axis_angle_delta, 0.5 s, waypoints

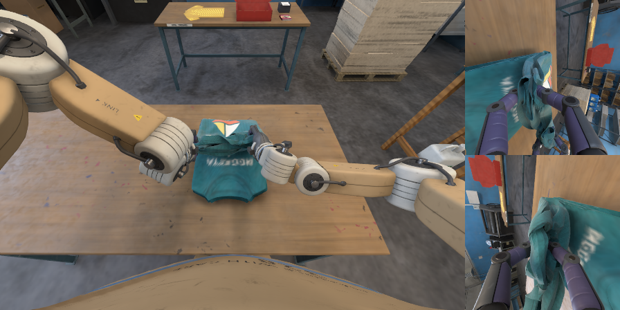R 500 -68 181, 83 17 -54, -52 -11 -84, 2, tips 0 -16 146, 0 3 147. L 466 120 209, 80 -8 -60, 60 -6 80, 3, tips 0 -6 142, 0 -25 145. Base. Head 0 54. Camera 91 -1 645, 59 0 -81, 0 -100 0

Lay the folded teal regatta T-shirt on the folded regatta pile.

right position: -3.0 -0.1 -4.2; rotation: 0.09 0.99 0.12 0.5; gripper: 0.0; thumb: 0.0 2.7 -1.4; index: 0.0 -3.7 -2.6
left position: -2.3 0.0 -4.5; rotation: 0.03 0.21 -0.98 4.2; gripper: 0.0; thumb: 0.0 -1.6 -1.1; index: 0.0 3.1 -1.3
head: -0.1 -0.1
